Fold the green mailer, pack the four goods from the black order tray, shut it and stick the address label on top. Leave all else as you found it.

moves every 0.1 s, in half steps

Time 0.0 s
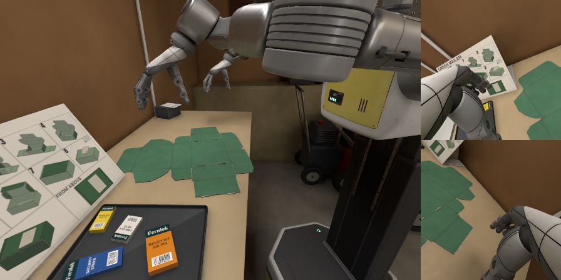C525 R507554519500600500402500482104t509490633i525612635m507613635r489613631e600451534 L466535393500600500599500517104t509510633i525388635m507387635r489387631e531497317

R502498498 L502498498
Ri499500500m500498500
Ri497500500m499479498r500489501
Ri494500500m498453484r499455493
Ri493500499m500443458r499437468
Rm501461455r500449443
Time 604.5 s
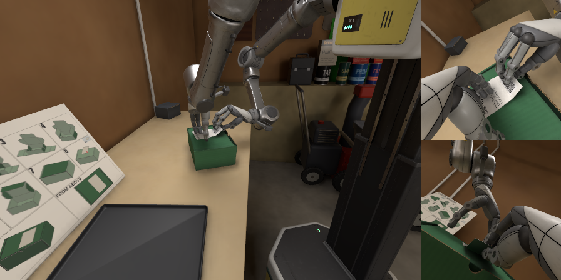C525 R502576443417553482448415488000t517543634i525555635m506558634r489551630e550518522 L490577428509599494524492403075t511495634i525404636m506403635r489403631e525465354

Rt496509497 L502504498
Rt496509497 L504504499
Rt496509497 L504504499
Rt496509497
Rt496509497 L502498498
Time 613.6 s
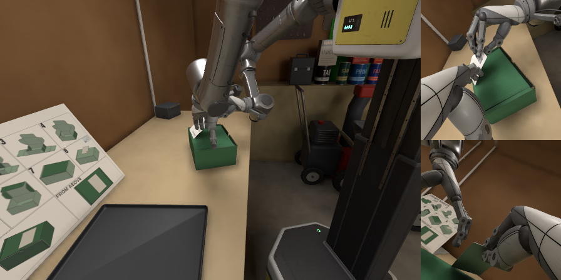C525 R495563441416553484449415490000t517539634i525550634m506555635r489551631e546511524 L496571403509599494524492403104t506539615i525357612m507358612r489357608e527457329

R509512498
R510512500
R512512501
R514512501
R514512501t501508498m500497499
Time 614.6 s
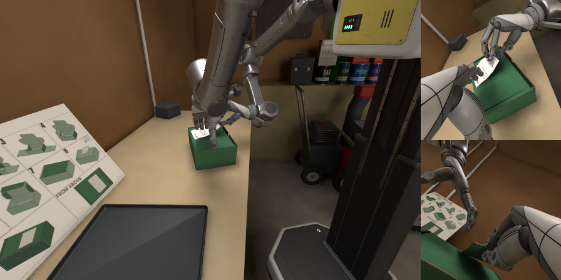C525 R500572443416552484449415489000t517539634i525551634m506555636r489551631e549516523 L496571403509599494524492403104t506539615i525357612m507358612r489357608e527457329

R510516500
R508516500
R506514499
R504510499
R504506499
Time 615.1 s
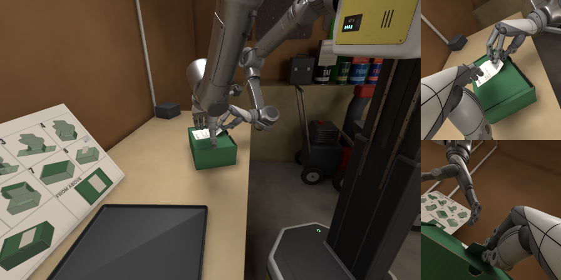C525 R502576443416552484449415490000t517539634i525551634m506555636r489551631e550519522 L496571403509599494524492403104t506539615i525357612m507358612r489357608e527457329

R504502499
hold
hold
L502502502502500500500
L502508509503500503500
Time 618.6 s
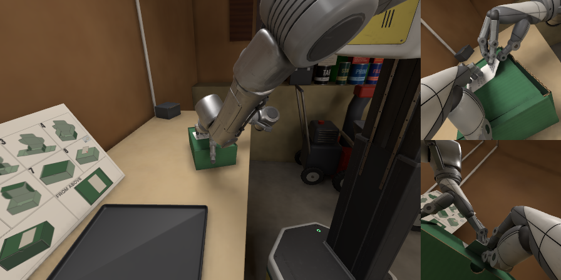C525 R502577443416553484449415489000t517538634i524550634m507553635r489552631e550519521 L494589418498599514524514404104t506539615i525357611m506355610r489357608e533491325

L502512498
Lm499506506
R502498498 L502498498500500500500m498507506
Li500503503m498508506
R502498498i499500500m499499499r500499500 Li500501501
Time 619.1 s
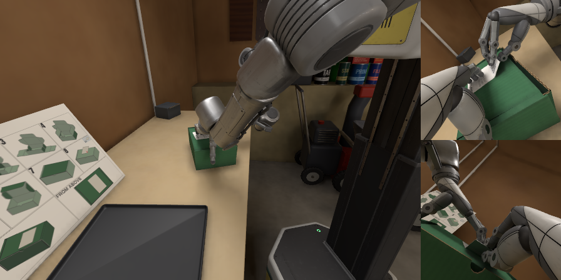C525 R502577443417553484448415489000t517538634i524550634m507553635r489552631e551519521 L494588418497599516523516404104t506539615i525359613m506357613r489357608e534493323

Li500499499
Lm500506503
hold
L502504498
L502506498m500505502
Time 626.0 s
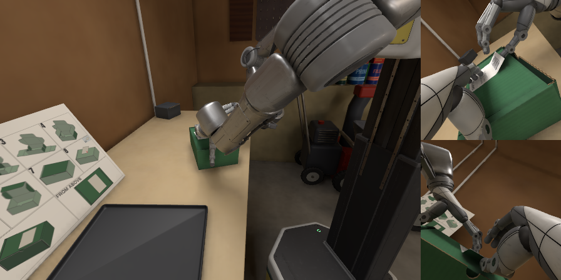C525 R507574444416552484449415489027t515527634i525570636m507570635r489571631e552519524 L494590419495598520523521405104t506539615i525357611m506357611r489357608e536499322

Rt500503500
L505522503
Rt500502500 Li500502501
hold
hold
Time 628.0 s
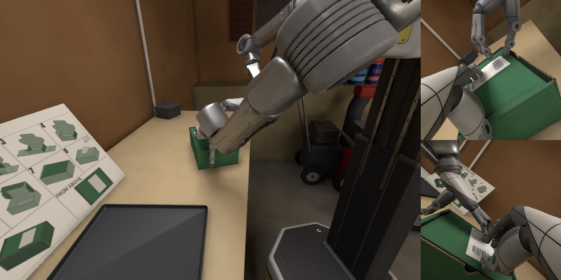C525 R507576444448585491417448482023t515531634i525570636m507571636r489571631e548505530 L493590419494598521523522405104t506539615i525357612m507356611r489357608e537500322

R500500500502500490500 Lm498518511
R500498500502500492500
R500498502
hold
hold
Lm498518511
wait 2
R498502502 Lm498519511
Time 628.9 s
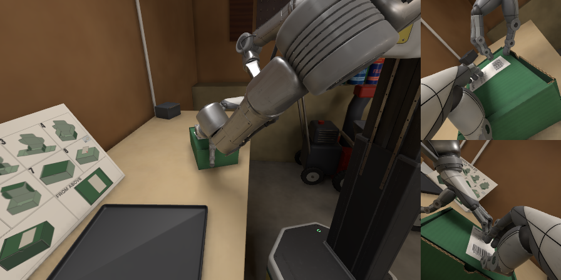C525 R507576444453588492414453482023t515531634i525570636m507571636r489571631e547504530 L493590419494598521523522405104t506539615i525358612m507357612r489357608e537500322

hold
R498502502
hold
hold
R503488505t500499500i500501500m500501500r500501500e495488505 L506518501
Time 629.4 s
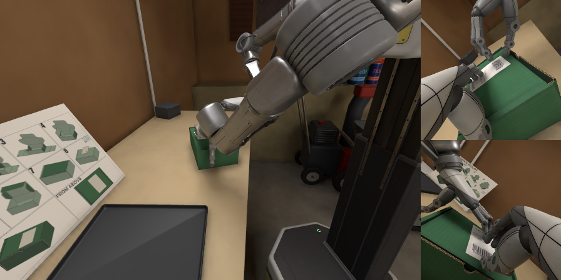C525 R507576444453588492414453482023t515531634i525570636m507571636r489571631e547504530 L493590419494598521523522405104t506539615i525358612m507357612r489357608e537500322

R508476510t499496500i500504500m500504500r500504500 L506510501
R511466513t499493500i500508500m500508500r500508500 L506504501m498519511
R513462517t498490500i500510500m500510500r500510500 L504498499
R502466527501494496500t498490500i500511500m500510500r500510500 L505494497483500494500i500499499
R492474535502490492500t498489500i500511500m500510500r500510500e507428534 L505494497483500494500m498515507
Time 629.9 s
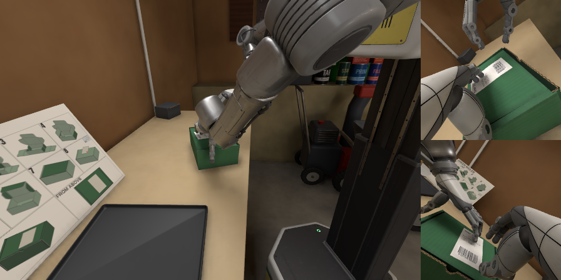C525 R508567450455589491413454479048t513519634i525584636m507583636r489584631e549496536 L494587419496599516523516404104t506539615i524359613m505361617r489357608e534494323

R487478538503488488500t498489500i500511500m500511500r500511500 L505494495483498494500i501498499
R487480540503488488500t498489500i500510500m500511500r500511500 L506492493485498495500m499512504
R487480540504488491500t498489499i500510499m499511499r500511500 L504492493487500495500m500510504
R487478540504486491500t498490499i500510499m499510499r500510500 L503490495487500495500m500507502
R488478543503488488500t498490500i500511500m500510500r500510500 L503490495486500497500m501504501
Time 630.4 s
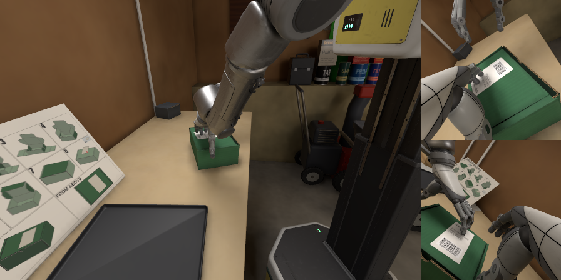C525 R504562462466593490413464467083t511501634i525601635m506601635r489602631e554476545 L494584418499600507524507403104t506539615i525358612m505367618r489357608e529482329

R488480543503488488500t498490500i500510500m500511500r500510500 L505492497488500497500m501501500
R487480540502488490500t499490499m500510500r500508500 L504492499490500498500m501498499
R485478538502488490500t499494499i500505499r500507500 L502492498490500498500m501496498
R489478539503488488500r500504500 L500492498490500498500m501493497
R489480539502488490500i500503500 L502492500492500498500m501493496
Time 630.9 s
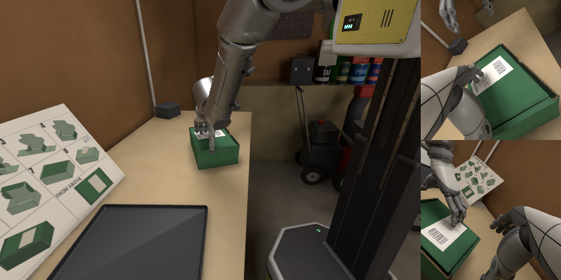C525 R501557473477597489414474457104t509490633i525612635m506612635r489613631e562460550 L494583417501600498524498403104t506539615i525358612m506362615r489357608e527473336

R492482535502490490500 L502492498492500498500m500495497
R493486529504492493500 L503494497494500499500m500497498
R493488521503494495500 L502494498496500499500
R497490516501494496500
R498492508 L502498498498500500500
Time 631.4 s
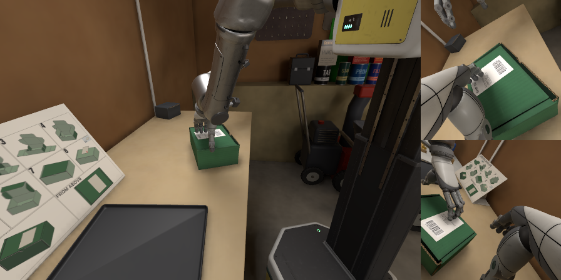C525 R499555480483598490415480450104t509490633i525613635m506612635r489613631e567454552 L494582417502600494524494403104t506539615i525358612m506358613r489357608e526469340

Re493494496
hold
hold
hold
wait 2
R505498497
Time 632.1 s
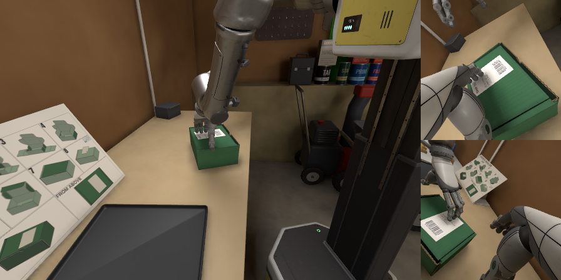C525 R499554480483598489416480450104t509490633i525613635m506612635r489613631e566452551 L494582417503600494524493403104t506539615i525358612m506358613r489357608e525468341

R505496495
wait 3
Lr497501502
hold
R503498497
Lr498501502
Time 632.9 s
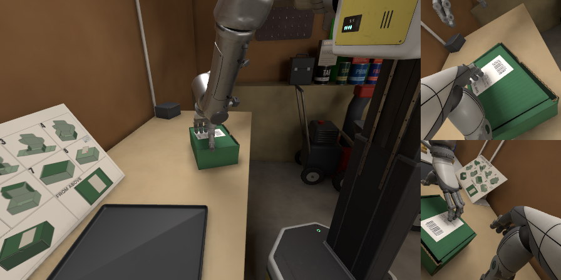C525 R499554479483598489416480450104t509490633i525613635m506612635r489613631e566452551 L494582417503600494524493403104t506539615i525358612m506358613r486358610e525468341

hold
hold
Lr500501502
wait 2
L505502497500498502500r500501501
L511510496499494506500r500501501
L513512497499494506500r500501501
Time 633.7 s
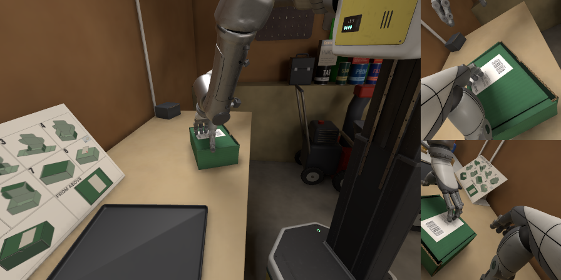C525 R499554479483598489416480450104t509490633i525613635m506612635r489613631e566452551 L495583417501600493526493404104t506539615i525358612m506357612r484360614e526469340

L509510498r500501501
L505510497500500502500
hold
Lr500501501
hold
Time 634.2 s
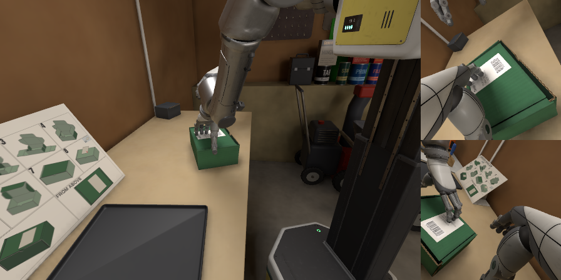C525 R499554479483598489416480450104t509490633i525613635m506612635r489613631e566452551 L495584417498600495527495404104t506539615i525357612m506356611r484359613e526472337

L505506495
L507508487m500501501
R502498498 L511506480
L512506476m500504502r500503503
L510506474i500501500r500503503
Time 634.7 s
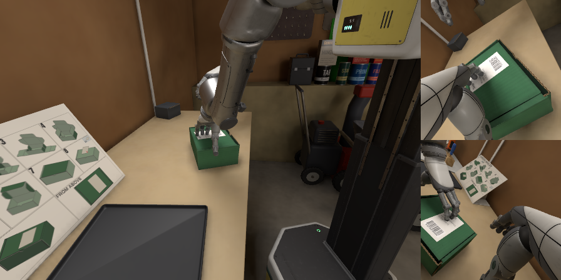C525 R499554480483598489416480450104t509490633i525613635m506612635r489613631e566452551 L496584415498600495527496404104t506539615i525357611m506354610r484357612e526472334

L510506476
L510508476m500503502r501504503
L510508476i499500500
Li500499500r501505503
L504506499r500504503
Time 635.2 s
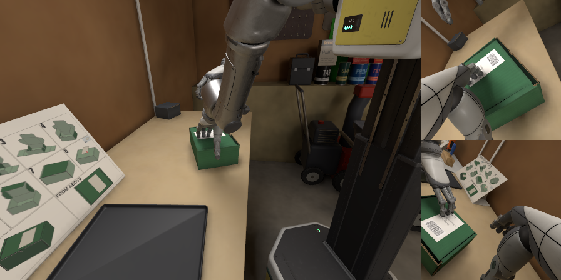C525 R499554479483598489416480450104t509490633i525613635m506612635r489613631e566452551 L498584410498600495527496404104t506539615i525356611m506354610r484356612e527473329

L500508510
L498508516i500502501m500501501r500503502
L498510520
L497510522
L498508520i500499500r500503502
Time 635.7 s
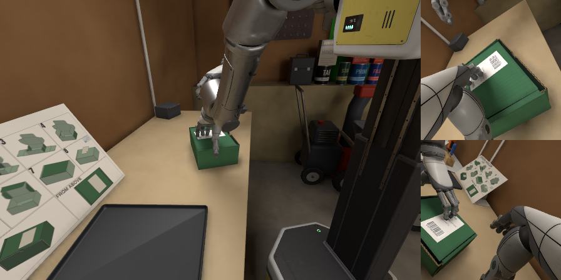C525 R499554479483598489416480450104t509490633i525613635m506612635r489613631e566453551 L496584414497600496528497404104t506539615i525358612m506356610r485358613e527474333

L498508518i500499500
L500510518
L500510518i500501500
L500508520m500500501
L498508520
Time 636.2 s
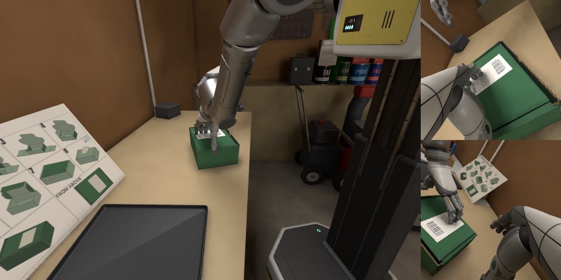C525 R499554479483598490416480450104t509490633i525613635m506612635r489613631e566453551 L495584420497600496528497404104t506539615i525357611m506355610r484358613e526474338

L498510520r500499500
L500510518
L501510513r500501501
L503508505
hold
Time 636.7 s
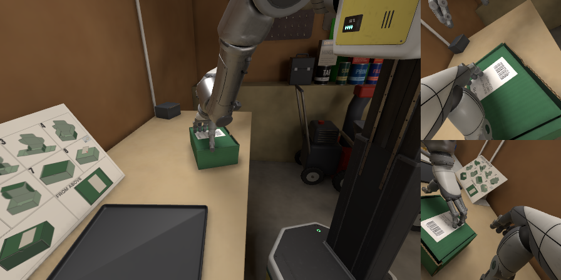C525 R499554479483598489416480450104t509490633i525613635m506612635r489613631e566453551 L493585424497600496528497404104t506539615i525357611m506355610r485357612e526474343

Lm500501501
hold
L510510502
L518510504i500499500
L523510505492500498500
L527510506
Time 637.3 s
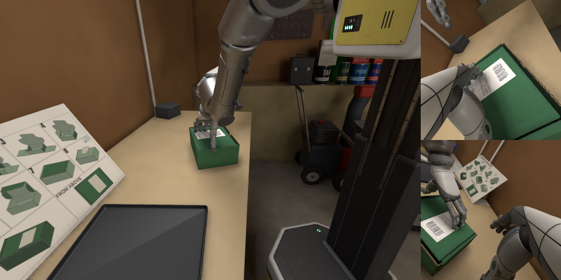C525 R499554479483598489416480450104t509490633i525613635m506612635r489613631e566453551 L494585424497600496528497404104t506539615i525356611m505354609r483357612e526474343

L528510504i501501501
L530510505i501502501m501502501
L528510504r503503502
L528510504i500501501
L527510498r502503502
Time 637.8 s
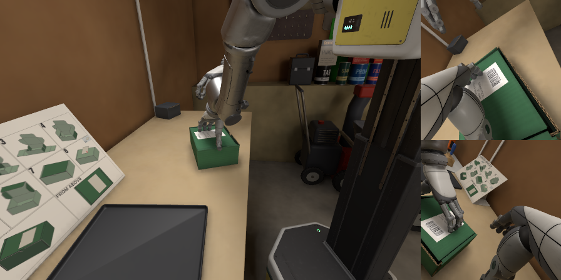C525 R499554479483598489416480450104t509490633i525613635m506612635r489613631e566452551 L499585426496600495529496404104t506539615i524356610m505354609r483356611e526474343

L521508488i501501501
L515508481m500501502
L511508478m500502502
L512508476i501502502
L512508476r501504503
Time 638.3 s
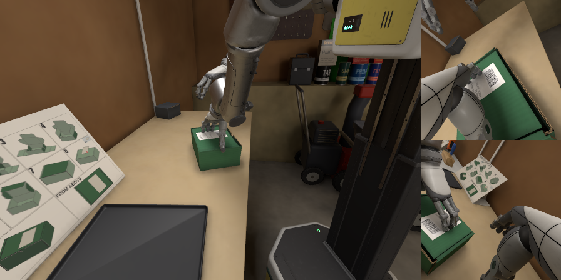C525 R499554480483598489416480450104t509490633i525613635m506612635r489613631e566452551 L502585423496600495528496404104t506539615i524354609m506351608r484355610e526474339

L511508478m499503502
L509506477m499502501
L509506477
L509508477i501502502
L509508477r501504503
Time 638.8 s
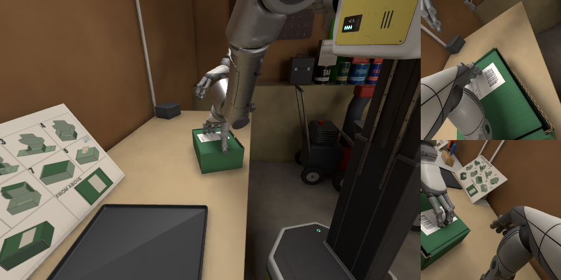C525 R499554479483598489416480450104t509490633i525613635m506612635r489613631e566452551 L504585418497600495528496404104t506539615i524353608m505351607r484354609e527474335

L510506476
L510506476m499501501
L509508477
L509508477i501502501
L509508477r501504503
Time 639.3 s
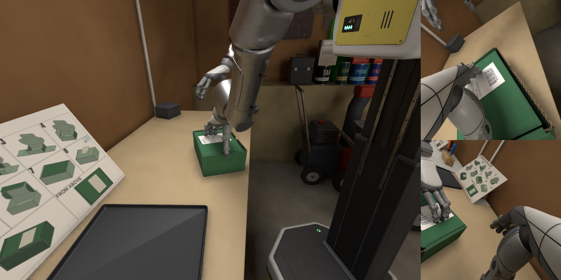C525 R499554479483598489416480450104t509490633i525613635m506612635r489613631e566452551 L505585414497600495528496404104t506539615i524353608m505350607r484354609e527474330

L512508482
L519508490i500502502m499501501
L523508497
L524508501
L526508504r502504503
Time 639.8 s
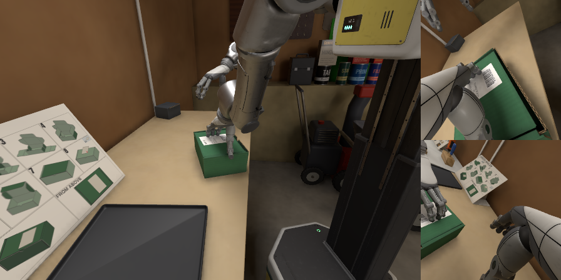C525 R499554479483598489416480450104t509490633i525613635m506612635r489613631e566452551 L508586412496600495529496404104t506539615i523353607m503349606r482354609e528475328

L526510504
L526510502
L528510502m501501501
L521510505
L512510511i501501501r502503503
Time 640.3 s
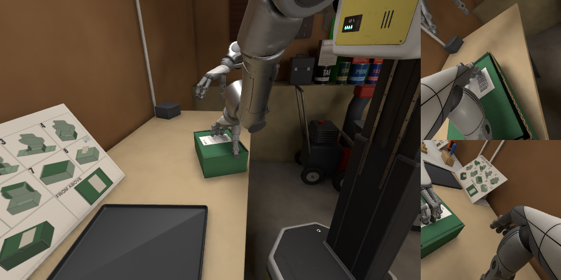C525 R499554479483598489416480450104t509490633i525613635m506612635r489613631e566452551 L512586414496600495529497404104t506539615i523353607m504349606r482354609e528476327

L507510516
L502510517r502503503
L500510518m500500501
L500510518i501501501m499500500
L500510518t499498501m500502501
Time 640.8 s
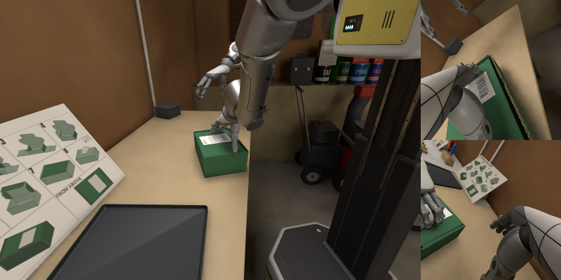C525 R500554479483598489416480450104t509490633i525613635m506612635r489613631e566453551 L512586418496600495528497404104t506540614i523353607m504349606r483354609e527477332

L498510516t500499500r500500501
L498510516t500499500
L498510516t499500500i500501501
L498510516r500501501
L498510516
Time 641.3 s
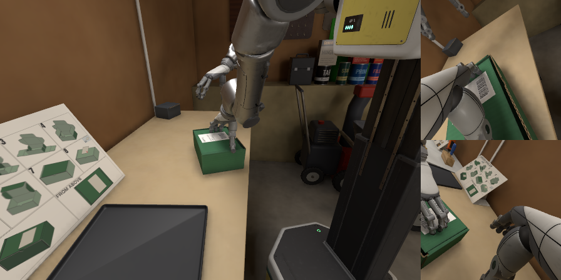C525 R499554479483598489416480450104t509490633i525613635m506612635r489613631e566453551 L510586423496600495528497404104t506540614i523353607m504349606r483353609e527476337

L500510516
L500510516
L498510516
L498510516
L501510513
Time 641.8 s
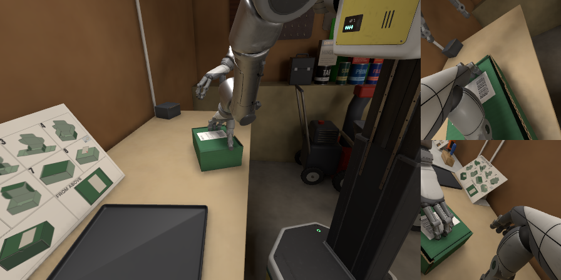C525 R499554479483598489416480450104t509490633i525613635m506612635r489613631e566453551 L509586428496600495528496404104t506540614i523353607m504349606r483353609e526476342

hold
L504510501
hold
Lm500501501
L504508499
L504502499i500501501r500501501
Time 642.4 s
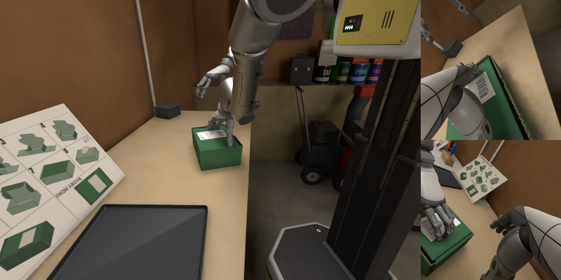C525 R499554479483598489416480450104t509490633i525613635m506612635r489613631e566453551 L509586429497600495528496404104t506539614i523353607m504350606r482353608e526476343

L504496499
L505490497493502496500
L509484496491502496500
L513482495489502495500
L500502498502500500500
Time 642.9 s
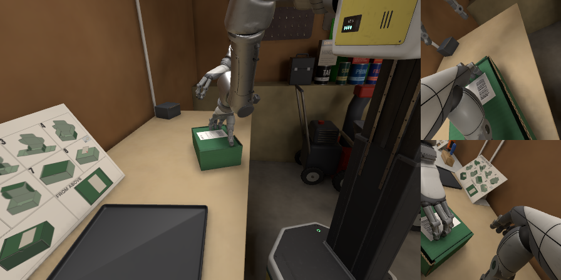C525 R499554480483598489416480450104t509490633i525613635m506612635r489613631e566452551 L510583428499599490527490404104t506539615i523353608m504350607r482354609e525468348

hold
hold
hold
hold
L504496501502498502500
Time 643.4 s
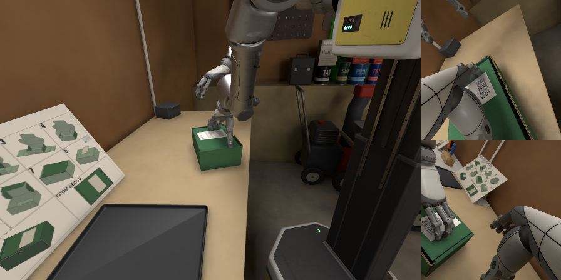C525 R499554479483598489416480450104t509490633i525613635m506612635r489613631e566452551 L509584428498600493527493404104t506539615i523353608m504350607r482354609e526472345

L504494501503498503500
L507490497500498500500
L510486494492500498500
L514484493491502496500
L514484491491500496500
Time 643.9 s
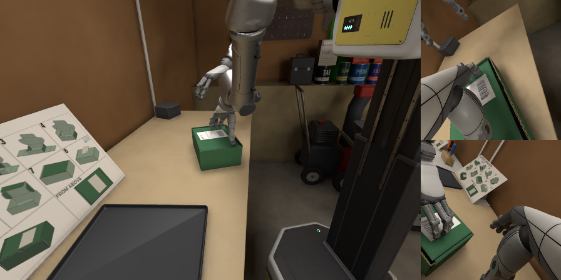C525 R499554479483598489416480450104t509490633i525613635m506612635r489613631e566452551 L511582427499599489528489405104t506539615i523353608m504351607r482354609e525467347

L510488492493500496500
L508494494495500497500
hold
hold
L502498498
hold
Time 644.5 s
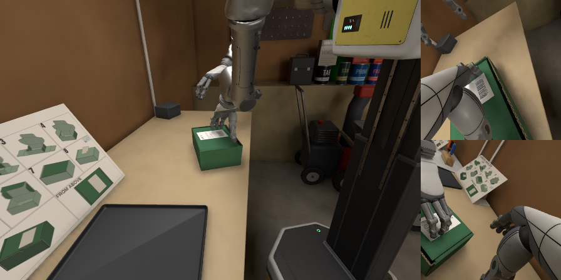C525 R499554479483598489416480450104t509490633i525613635m506612635r489613631e566452551 L512581426501599486528486405104t506539615i523353608m504350607r482354609e525462351

hold
hold
L503504495
L507514487
L507516485
L506510491
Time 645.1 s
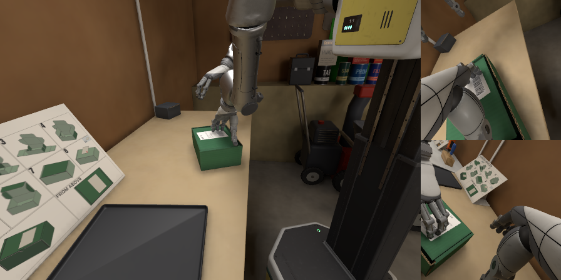C525 R499554479483598489416480450104t509490633i525613635m506612635r489613631e566452551 L513583425501599486528486405104t506539615i523353608m504350606r482353608e525465349

L503506497498502500500
L503506497
L505504497498500500500
Lr500502502
L506504493
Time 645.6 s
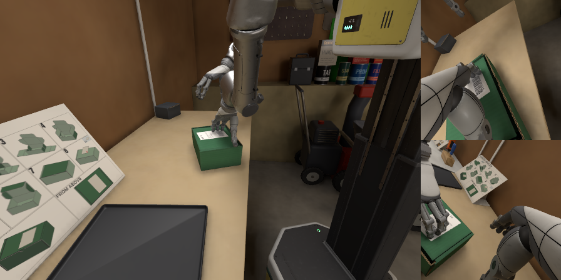C525 R499554479483598489416480450104t509490633i525613635m506612635r489613631e566452551 L513583425500599486527487405104t506539615i523353607m504349606r482353608e525466348

L507504487
L508504481m500502502
L509504477
L510502476
L509502477m500503502
